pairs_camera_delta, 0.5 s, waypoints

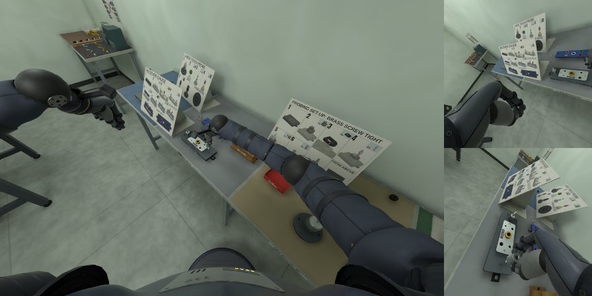R -72 -30 768, -1 64 77, -48 -67 56, 13, tips 15 32 125, 24 60 125, 7 60 127, -10 43 56, -22 42 51. L -360 -76 517, 1 64 77, 17 76 -63, 0, tips 15 -45 123, 24 -50 125, 6 -51 125, -10 -43 56, -22 -42 51. Base. Head 0 50. Camera 678, 0 -64 -77

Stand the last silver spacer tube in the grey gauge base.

R: position x=+0 y=+6 z=+5 grip=-13 thumb thumb_x=+1 thumb_y=+18 thumb_z=-6 index index_x=-2 index_y=-9 index_z=-3 middle middle_x=-1 middle_y=-10 middle_z=-5 ring ring_x=+0 ring_y=+0 ring_z=+0 little little_x=+0 little_y=+0 little_z=+0 | L: position x=+0 y=+0 z=+0 thumb thumb_x=+2 thumb_y=-14 thumb_z=-6 index index_x=-2 index_y=+8 index_z=-3 middle middle_x=+0 middle_y=+6 middle_z=-3 ring ring_x=+0 ring_y=+0 ring_z=+0 little little_x=+0 little_y=+0 little_z=+0 | base forward=+0 left=+0 turn_left=+0.0
